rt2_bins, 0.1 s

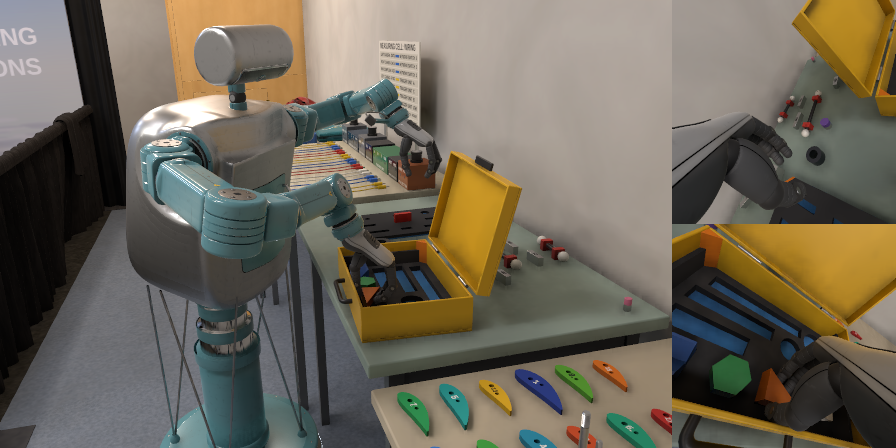R 447 -102 837, -16 -5 -99, 97 19 -17, 24, tips 14 27 124, 21 66 125, 4 64 125. L 426 332 983, 0 0 -100, -100 -1 0, 36, tips 15 -21 124, 21 -72 125, 4 -72 125. Base. Camera 822 -1072 1347, -39 86 -33, 92 40 -5

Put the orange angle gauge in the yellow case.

0 129 129 133 128 128 128 169 128 127 127 128 128 128 128 128 128 128 128 128 128 128 128 159 128 128 128 128 128 128 128 128 128 128 128 128
